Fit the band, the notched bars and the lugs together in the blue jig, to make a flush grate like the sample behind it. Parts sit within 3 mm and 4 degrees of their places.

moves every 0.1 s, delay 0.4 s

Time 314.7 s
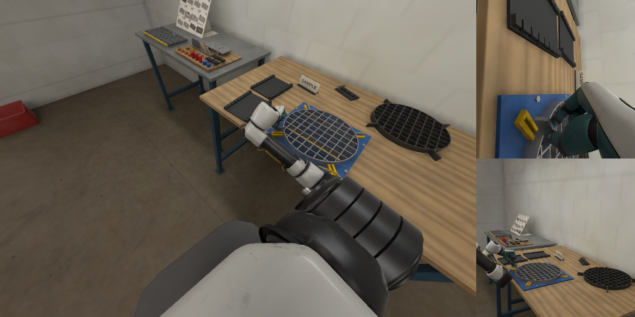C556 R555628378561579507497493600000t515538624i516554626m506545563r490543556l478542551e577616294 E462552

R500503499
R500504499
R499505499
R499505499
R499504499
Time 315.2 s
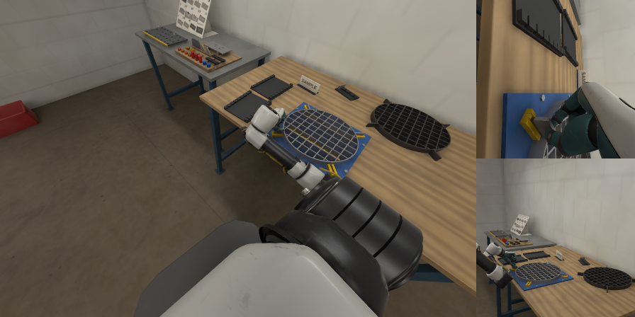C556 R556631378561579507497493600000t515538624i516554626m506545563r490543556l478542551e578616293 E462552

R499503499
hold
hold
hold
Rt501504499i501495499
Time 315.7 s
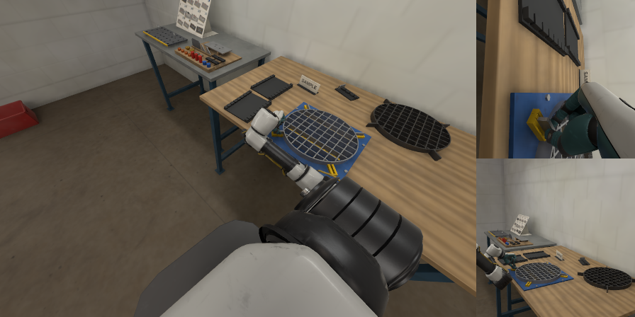C556 R556634378561579507497493600000t515538624i516554626m506545563r490543556l478542551e577618291 E462552

Rt500499500i500499500
Rt500498500i500502500
Rt500496500i499505500
Rt500494500i499510500m500500502r500499502l500499501
Rt500495500i499507499m500498506r501496504l501498505
Rt500499500i500503499m500499504r500499505l501499504
Rm500499506r500499503l501498504
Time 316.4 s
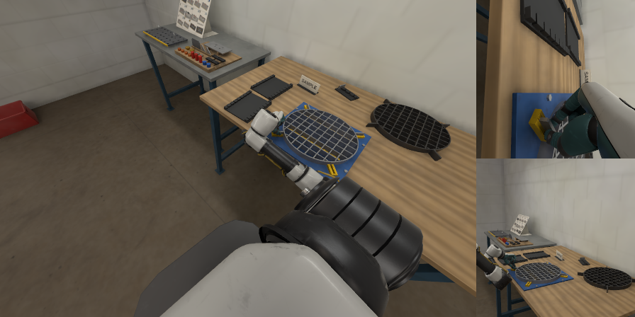C556 R556634378561579507497493600000t515535624i516555626m506545563r490543556l478542551e577618291 E462552

Rm500500505r500501504l500499504
Rm500500505l500499504
Rr500501503l500501503
Rm500500502r500500502l501500502
hold
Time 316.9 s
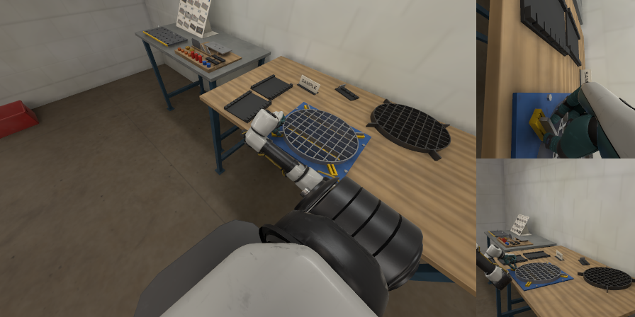C556 R556634378561579507497493600006t515532624i516562625m506543570r490541561l479539556e577618291 E462552

Rr500499501
R500493499r500499501
R500486500
R499477503500499500500
R499470509500498500500
R500465521500495500500
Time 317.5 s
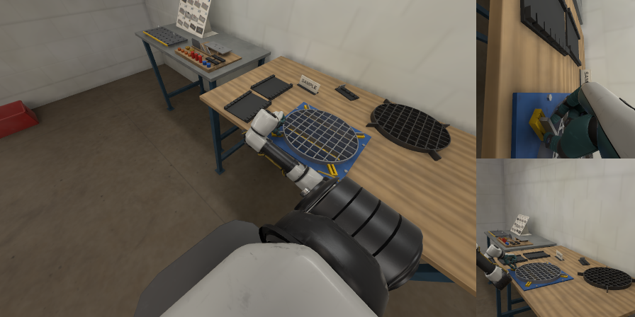C556 R556633378561579507497493600006t515532624i516562625m506543574r490541566l479539560e577617292 E462552

R502464533500492500500
R505468544500490500500
R509474549500488500500
R513483549501487500500
R517491547501487500500
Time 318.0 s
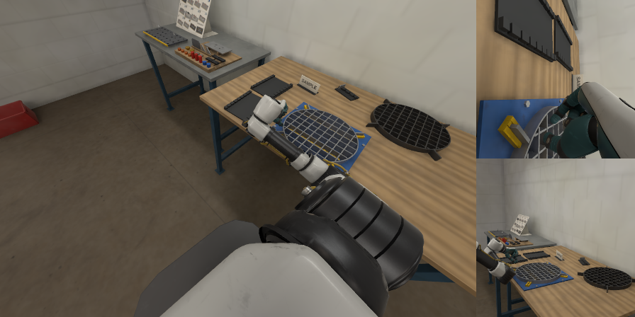C556 R556620386560579511491494599006t515532624i516562625m506543574r490540566l479539560e580609301 E462552

R522497542501487500500
R526498539501486500500
R530498534501486500500
R534498530501487500500
R539499526501487500500
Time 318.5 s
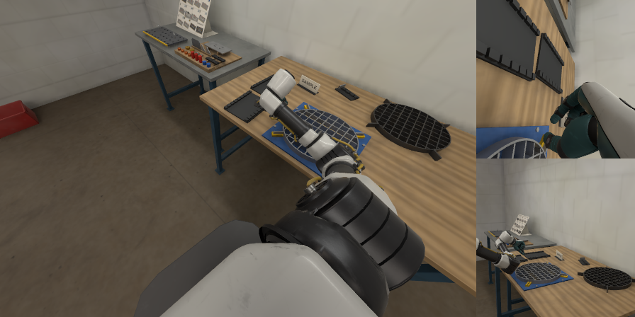C556 R565613412557579524468494595006t515532624i516562625m506543574r490540566l479539560e582598310 E462552

R543499523501486500500
R548499519500486499500
R551498515500487500500
R551498510501488500500
R547497506501489500500
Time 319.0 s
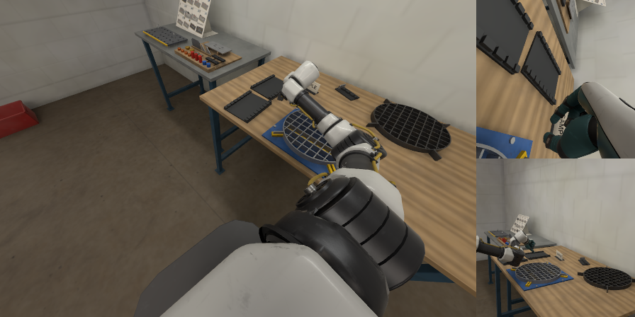C556 R581613426551579535450494586006t515532624i516562625m506543574r490540566l479539560e590585312 E462552

R536498502501492500500
R522498500500495500500
R509499498
R502499497500499500500
hold
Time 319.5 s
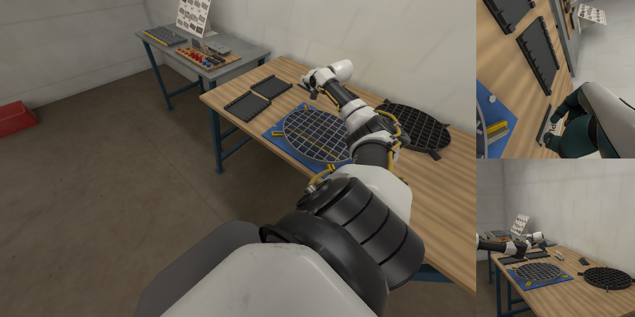C556 R605613432543579545433494574006t515532624i516562625m506543574r490540566l479539560e592575313 E462552

hold
R499497497
hold
hold
B502498499
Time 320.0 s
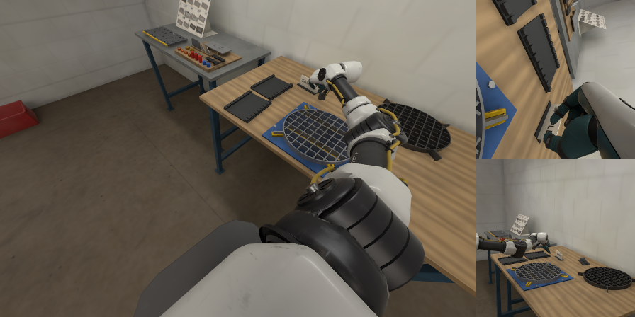C556 R606613432542579545432494573006t515532624i516562625m506543574r490540566l479539560e591575314 E462552

B507494496
B515487491
B523480486
B530474482
B536469478
B541463475
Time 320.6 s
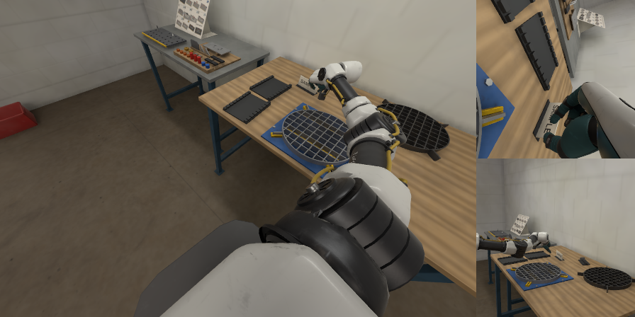C556 R607612433542579545432494573006t515532624i516562625m506543574r490540566l479539560e591576315 E462552

B544460472
B547458471
B549456470
B549456470
B547457470
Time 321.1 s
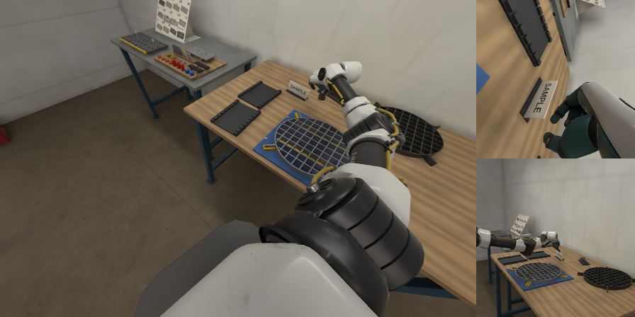C556 R607613432542579545432494573006t515532624i516562625m506543574r490540566l479539560e591576315 E462552

B545460472
B541464475
B535469478
B530474482
B523480486
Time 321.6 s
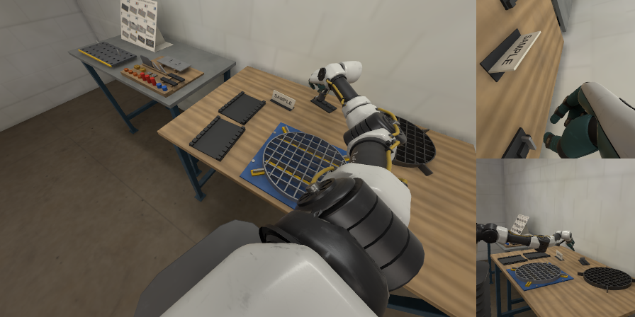C556 R607613432542579545432494573006t515532624i516562625m506543574r490540566l479539560e591575314 E462552

B515486491
B508493495
hold
hold
R499497494
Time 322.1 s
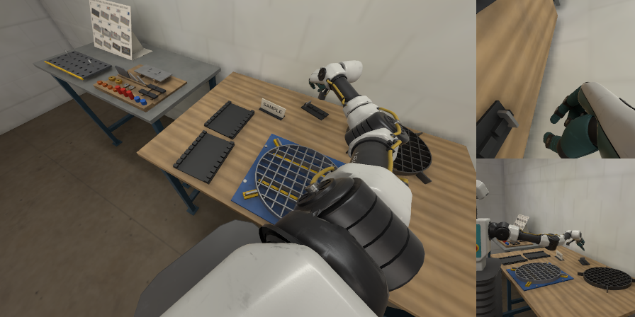C556 R606613432542579545432494573006t515532624i516562625m506543574r490540566l479539560e592575313 E462552

hold
hold
R499499499
hold
hold
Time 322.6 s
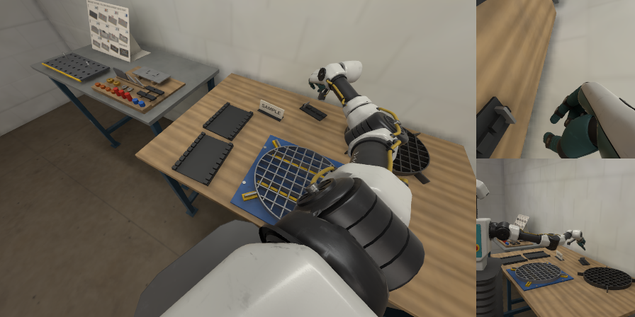C556 R607613432542579545432494573006t515532624i516562625m506543574r490540566l479539560e592575315 E462552

hold
R498502497
R497507498
R495515498
R493520499500499500500
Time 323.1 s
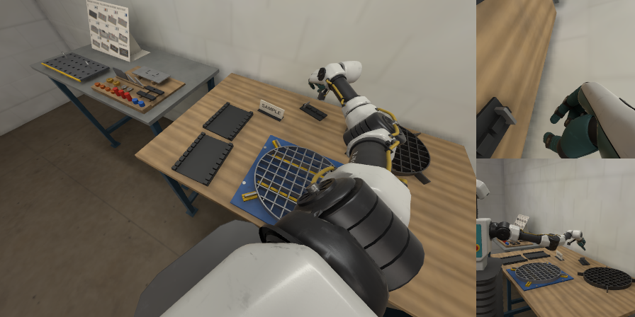C556 R606613432542579545432494573006t515532624i516562625m506543574r490540566l479539560e591575315 E462552

R492525499
R493527498
R495527498
R498524498
R498517497
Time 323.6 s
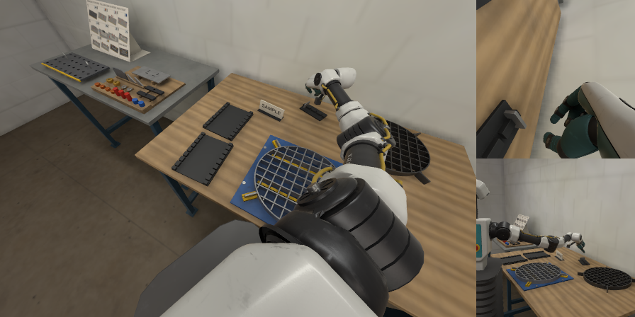C556 R604622433542579545432494573006t515532624i516562625m506543574r490540566l479539560e587581316 E462552

R498511497
R499504497
R499500497
hold
Rt500504500i500496500
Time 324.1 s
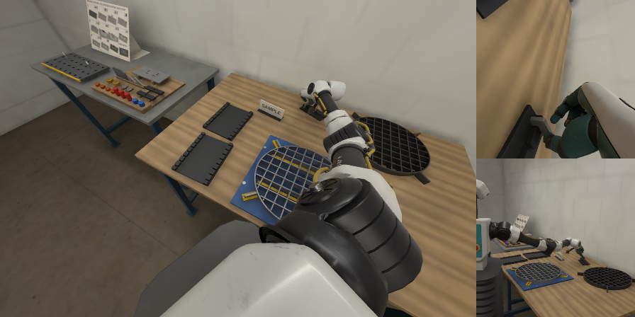C556 R603633433542579545432494573006t515532624i516562625m506543574r490540566l479539560e582586317 E462552

hold
Rt500504500i500496500
Rt500504500i501496500
Rt500504500i501496500
Rt500504500i501496500
Rt500501500i500499500
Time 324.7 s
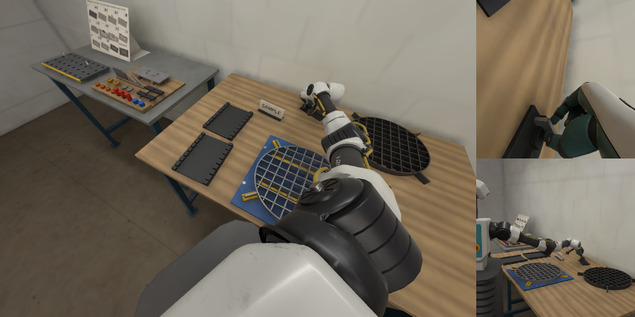C556 R603634433542579545432494573001t515535624i516559625m506543574r490540566l479539560e582587317 E462552

Rt500505498i500495498m500500499r500500499l500501499
Rt501509497i501492497m500500497r500500497l500500497
Rl501500497
Ri502492497m500500497r500500497l501500497
Ri501492497m500500497r500500497l501501497
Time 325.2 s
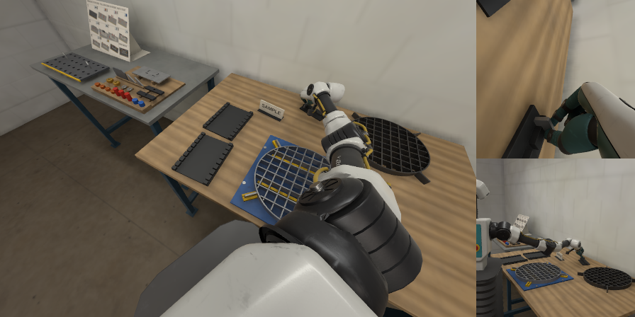C556 R603634433542579545432494573000t515537625i516556626m506543574r490540566l479539560e582587317 E462552

Rm500500497
Rm500500497r500500497l500500498
Rm500500497l500500498
Rm500500497r500501497l500500498
hold
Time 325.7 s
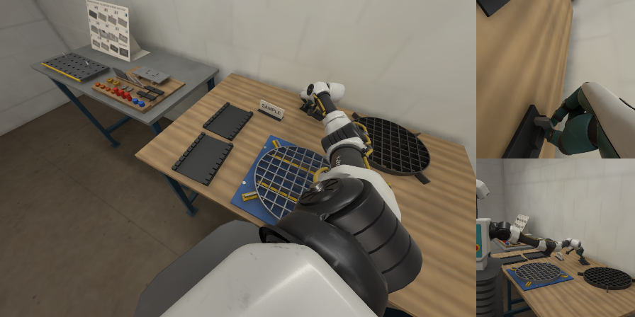C556 R603634433542579545432494573000t515538624i516555625m506544569r490540561l479540555e582587317 E462552

Rm500500497l500501498
R499497495m500501498r499501499
hold
hold
Rm500500499r500501499l500501500
R498497497
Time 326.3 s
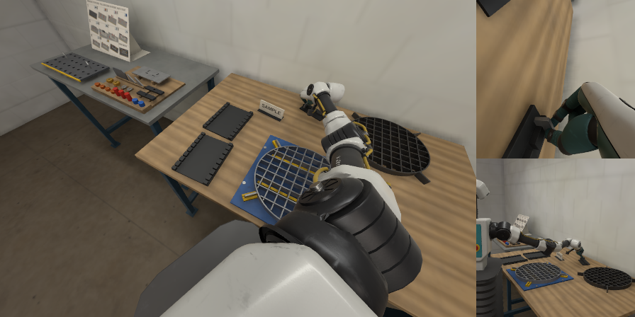C556 R603634433542579545432494573000t515538624i516555625m507544564r490541557l479541551e582587317 E462552

hold
R499494497
R500489497
R499480497
R498471496
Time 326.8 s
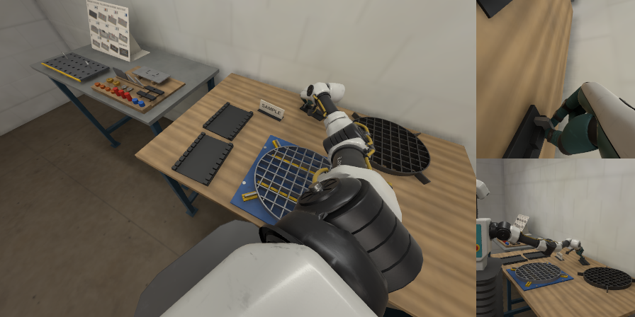C556 R603634433542579545432494573000t515538624i516555625m507545563r490543556l478542551e583587316 E462552

R496464495500503499500
R491461493500506500500
R485464490500510500500
R479471487500514500500
R476480484500517500500
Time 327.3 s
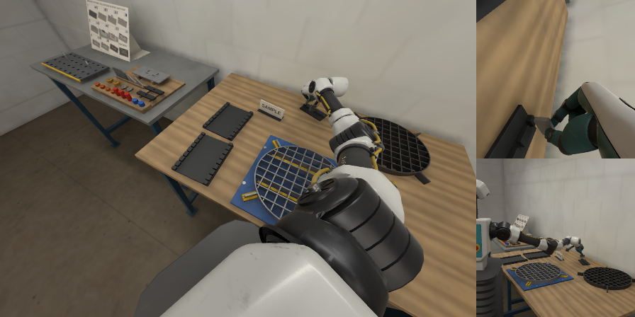C556 R602622432543579544433495574000t515538624i516555625m507545563r490543556l478542551e588582315 E462552

R475488482501519500500
R475494481501520500500
R476498479501521501500
R478498478501521501500
R480498476501522500500
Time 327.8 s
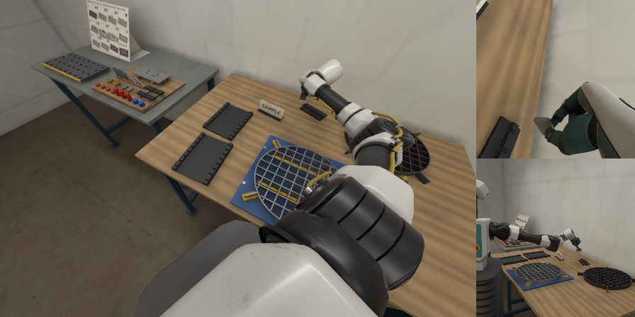C556 R594612427552578533452495588000t515538624i516555625m507545563r490543556l478542551e595576311 E462552

R482498474500522500500
R483498473500521500500
R485498473500521500500
R488499473500520500500
R491499475499518500500
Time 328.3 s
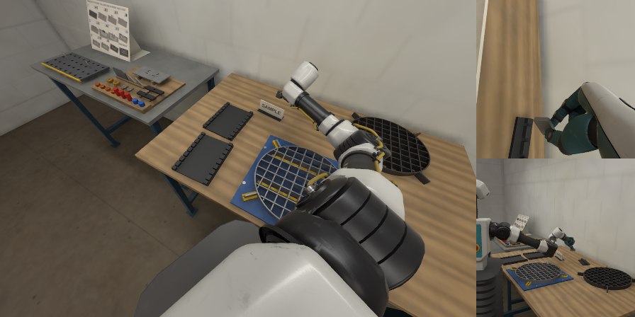C556 R584612415560579514487493599000t515538624i516555625m507545563r490543556l478542551e587590311 E462552

R494499481499513499500
R496498487499508500500t500509497
hold
R500498497
hold
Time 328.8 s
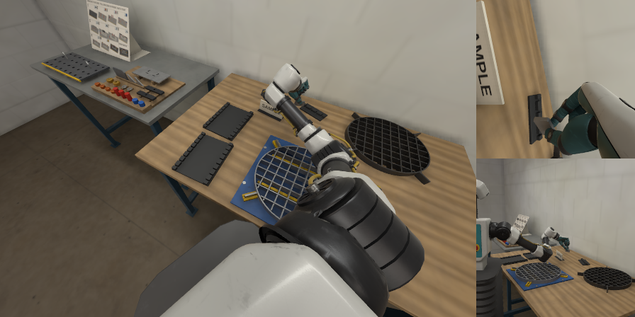C556 R578612403562579495518492598000t515538624i516555625m507545563r490543556l478542551e577600312 E462552

R500499498500500499500
hold
hold
hold
hold
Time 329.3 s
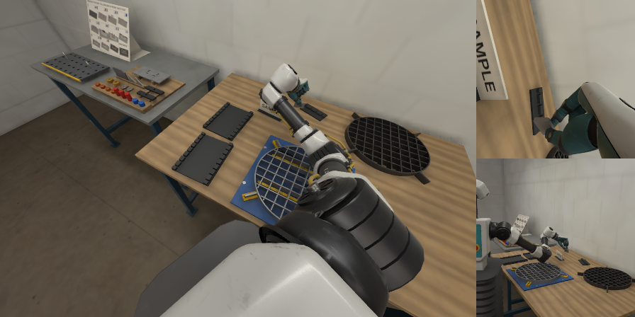C556 R578612401562579493521493598000t515539624i516555625m507545563r490543556l478542551e576601312 E462552

hold
R500499501
hold
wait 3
B501504495
B503511486
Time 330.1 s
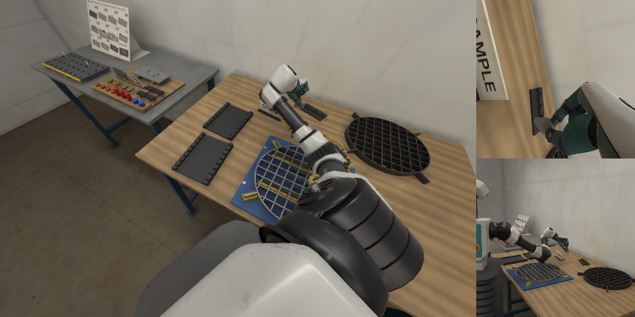C556 R578612402562578493521493598000t515539624i516555625m507545563r490543556l478542551e575601312 E462552

B506519476
B509526467
B511533459
B513540450
B515545443
B517549437
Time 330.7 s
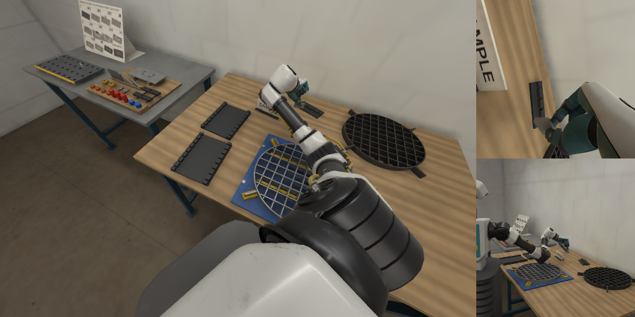C556 R577612401562578493521493598000t515539624i516555625m507545563r490543556l478542551e573601310 E462552

B519554431
B521557427
B522560423
B523563419
B523563418
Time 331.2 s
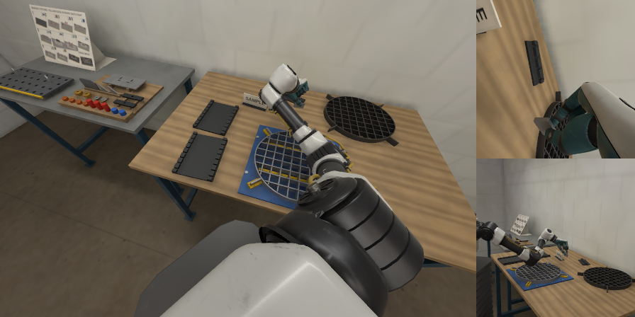C556 R578612402562578493520492598000t515539624i516555625m507545563r490543556l478542551e573601309 E462552

B523562420
B523563420
B522561421
B521559424
B520556429
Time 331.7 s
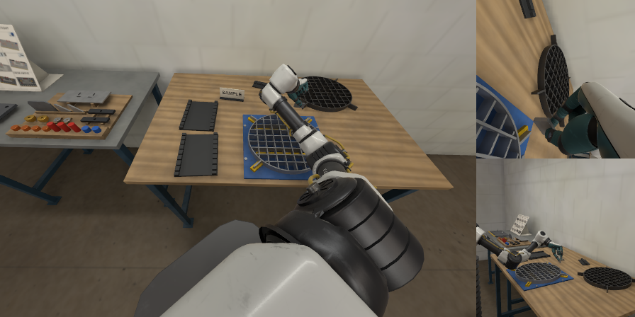C556 R578612402562578493520492598000t515539624i516555625m507545563r490543556l478542551e575601313 E462552

B518552434
B516547440
B514540448
B512535455
B509529463
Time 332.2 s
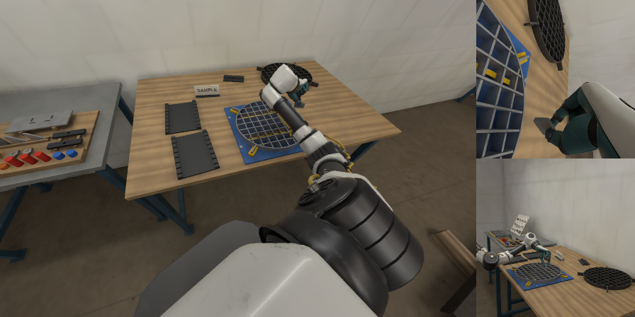C556 R579612402562578493520492598000t515539624i516555625m507545563r490543556l478542551e575601313 E462552

B507522472
B505514482
B502507491
hold
hold
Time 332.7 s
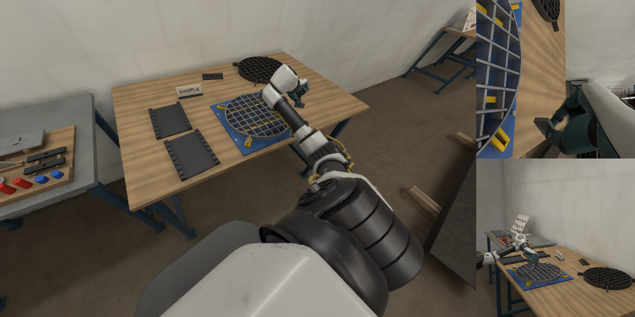C556 R579612402562578493520492598000t515539624i516555625m507545563r490543556l478542551e576601313 E462552

hold
hold
R498501498
R498506498500501500500
R498513498501502500500
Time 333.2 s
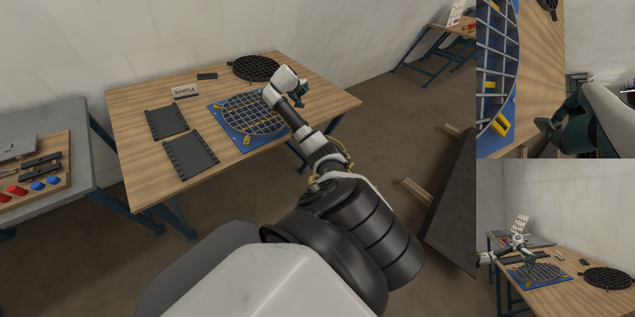C556 R579613402562578493521493598000t515539624i516555625m507545563r490543556l478542551e575601312 E462552

R498517498501502501500
R497520498501502501500
R497519499501502500500
R497515498501502500500
R498510498
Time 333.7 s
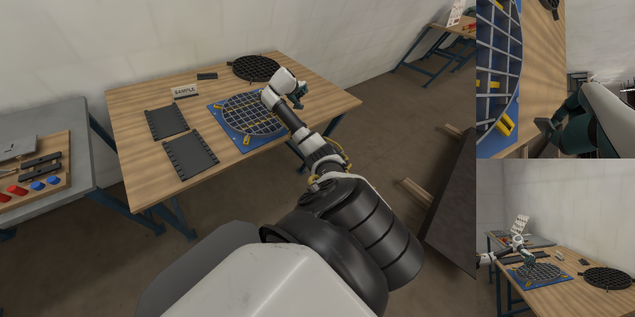C556 R578616402562578492522492597000t515539624i516555625m507545563r490543556l478542551e573604311 E462552

R499505498
hold
hold
hold
R500499499
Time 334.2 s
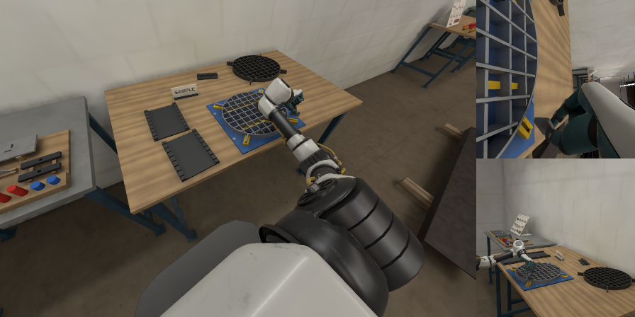C556 R577625401561579491525491596000t515539624i516555625m507545563r490543556l478542551e571607310 E462552

R501500500501501501500
R501502500
R501502500
R500504499
R500504499
R498505499
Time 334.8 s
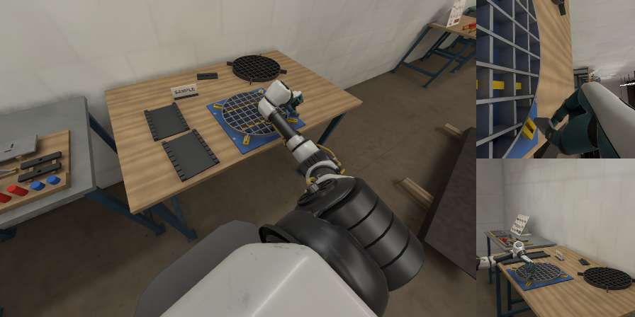C556 R577626402560580492526491596000t515539624i516555625m507545563r490543556l478542551e571607309 E462552

R497504499
R497503499
R498502499
R499503499
R500504499
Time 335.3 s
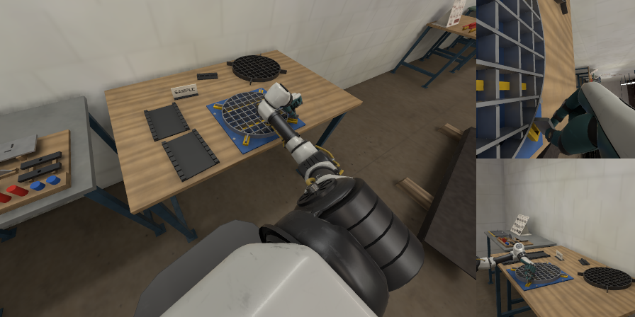C556 R577629402560580492526491596000t515539624i516555625m507545563r490543556l478542551e569609309 E462552

R500505499t502509497i501493498
R500504499
R499503498
R500502498
R500501498
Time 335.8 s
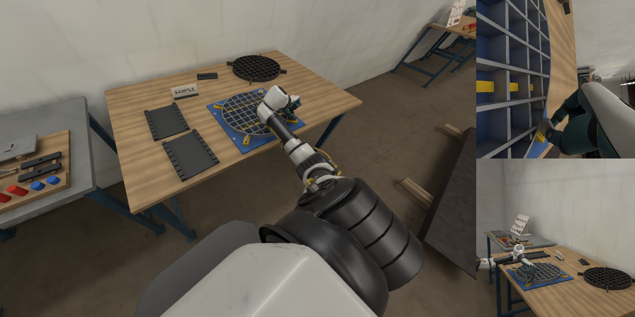C556 R576632402560580492526491596000t515539624i516555625m507545563r490543556l478542551e568610308 E462552

hold
hold
hold
Rt501504499i501496499
Rt500499500i500499500
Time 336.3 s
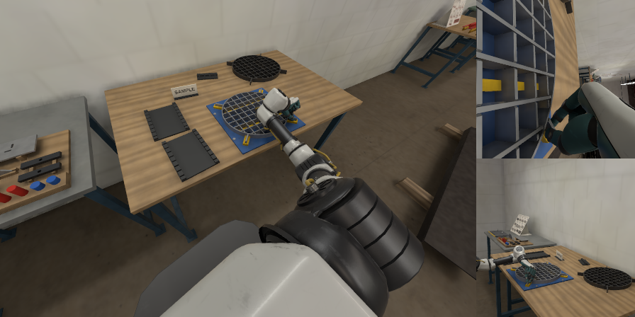C556 R576634402560580492526491596000t515539624i516555626m507545563r490543556l478542551e568610308 E462552

Rt500498500i500502500
Rt500496500i499504500
Rt500495500i499506500m500500502r500499502l500499501
Ri499505500m500497504r500497503l500499504
Rm500499507r500498506l500499503
Ri500501500m500500504r500499504l501499505
Rm500500503l501499504
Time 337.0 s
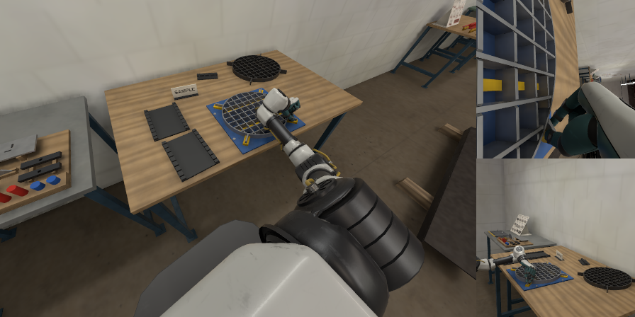C556 R576634402560580492526491596001t515535624i516558626m507545563r490543556l478542551e568610308 E462552

Rm500500502r500500502l501499504
Rr500500502l500500502
Rm500500502r500500502
Rm500500502r500500502l500500501
R499497499m499500502r500500502
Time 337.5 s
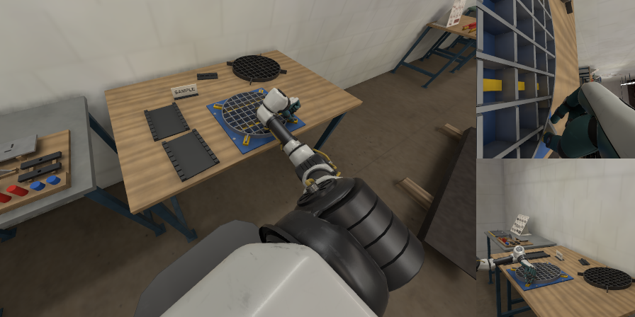C556 R576634402560580492526491596005t515532624i515562626m507543570r490540563l479539558e568610308 E462552

R499493499m499500502
R500487499m500501502
R500477499
R501468498t500494500i499505500
R503460498t500487500i499512500
R506456497i500511500
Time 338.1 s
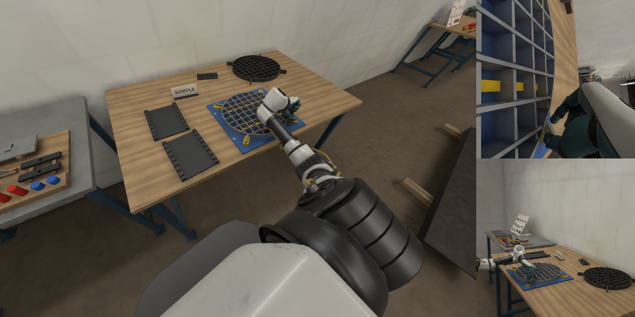C556 R576632402560580492526491596006t515532624i515562626m506543573r490540566l478539560e568610308 E462552

R509453496
R512454495
R513457494
R512463494
R509471496
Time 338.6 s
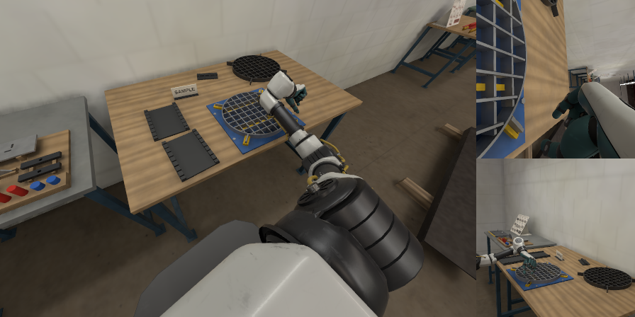C556 R579614402560580492526491596024t515520624i515574626m507544574r490540566l478539560e574602312 E462552

R506480497
R502489498
hold
hold
hold
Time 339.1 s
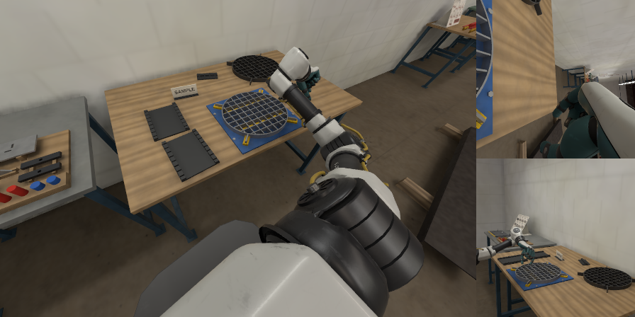C556 R584598400560580492526491596025t515519624i515574626m507544574r490540566l478539560e583590314 E462552

hold
hold
hold
hold
hold
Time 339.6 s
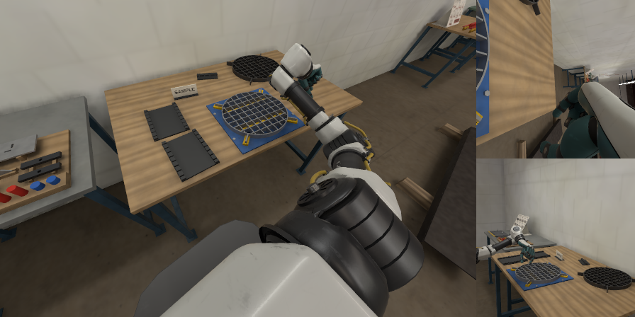C556 R584597400560580492526491596025t515519624i515574626m507544574r490540566l478539560e584590314 E462552

hold
hold
hold
hold
hold
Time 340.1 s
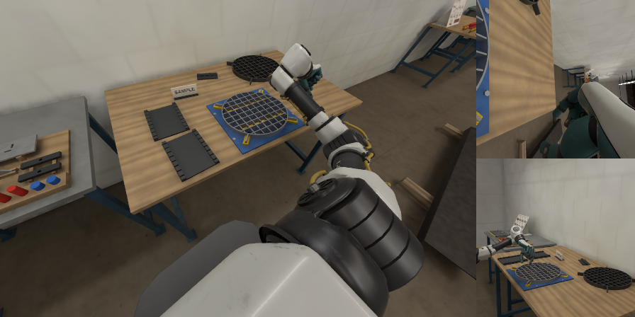C556 R584597400560580492526491596025t515519624i515574626m507544574r490540566l478539560e584590314 E462552

done
